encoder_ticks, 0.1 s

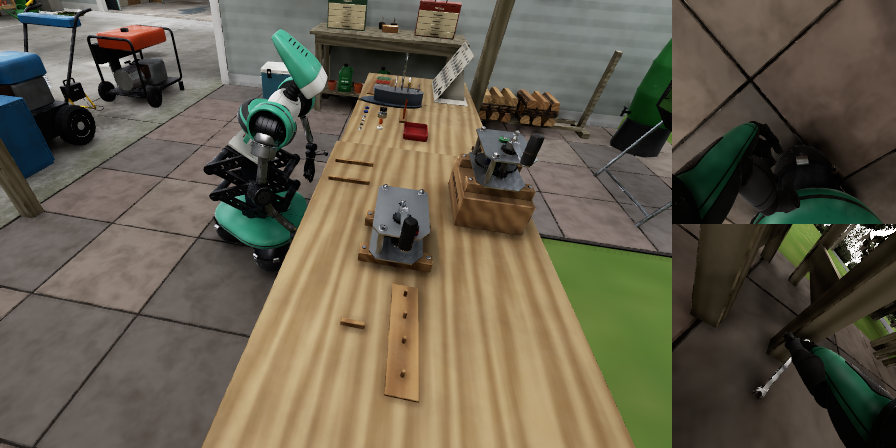R joints 19 20 -41 57 -58 -30 106, 365 -232 111, -2 -6 -100, 98 -21 -1, 28, tips 55 104 74, 26 141 100, 4 153 103, -17 145 97, -40 123 85. L joints -21 68 -21 85 124 -27 40, 179 376 271, 0 -88 -47, 0 -47 88, 21, tips 17 -22 107, 17 -72 108, 6 -44 74, -10 -40 66, -22 -39 59. Torso joints 5. Base. Camera 644 -1504 1447, -11 78 -62, 98 18 5
2269,2274,1587,2699,1389,1711,3251,28,55,104,74,26,141,100,4,153,103,-17,145,97,-40,123,85,1813,2820,1808,3014,3460,1738,2498,21,17,-22,107,17,-72,108,6,-44,74,-10,-40,66,-22,-39,59,5,0,0,2048

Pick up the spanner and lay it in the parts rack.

2280,2267,1587,2682,1386,1717,3254,29,55,104,74,26,144,97,4,155,100,-17,145,97,-40,123,85,1814,2820,1808,3014,3460,1738,2498,21,17,-22,107,16,-72,108,6,-44,74,-10,-40,66,-21,-39,59,5,0,0,2048
